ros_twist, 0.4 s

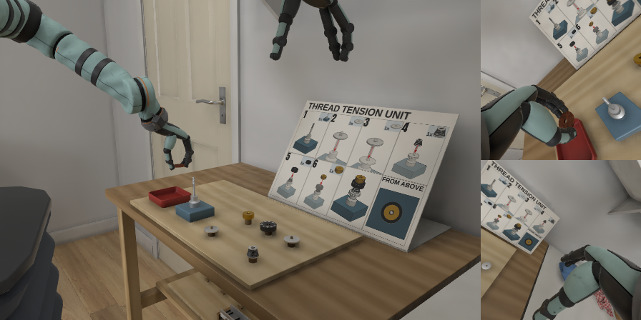R 509 38 382, 0 0 -100, 100 0 0, 81, tips 13 -10 103, 18 89 104, 3 89 105. L 406 479 128, 0 0 -100, -89 -45 0, 25, tips 13 -19 104, 20 -57 105, 5 -58 105. Base. Camera 234 -437 367, 33 91 -24, 94 -35 -1

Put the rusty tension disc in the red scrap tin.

right_twist: {linear: {x: 0.000, y: 0.000, z: 0.000}, angular: {x: 0.00, y: 0.00, z: 0.00}}
right_gripper: {position: 0.081}
right_thumb: {thumb_x: 0.000, thumb_y: 0.000, thumb_z: 0.000}
right_index: {index_x: 0.000, index_y: 0.000, index_z: 0.000}
right_middle: {middle_x: 0.000, middle_y: 0.000, middle_z: 0.000}
left_twist: {linear: {x: -0.042, y: 0.128, z: -0.116}, angular: {x: 0.00, y: 0.00, z: 0.00}}
left_gripper: {position: 0.010}
left_thumb: {thumb_x: 0.000, thumb_y: 0.000, thumb_z: 0.000}
left_index: {index_x: 0.000, index_y: 0.000, index_z: 0.000}
left_middle: {middle_x: 0.000, middle_y: 0.000, middle_z: 0.000}
cmd_vel: {linear: {x: 0.000, y: 0.000}, angular: {z: 0.000}}
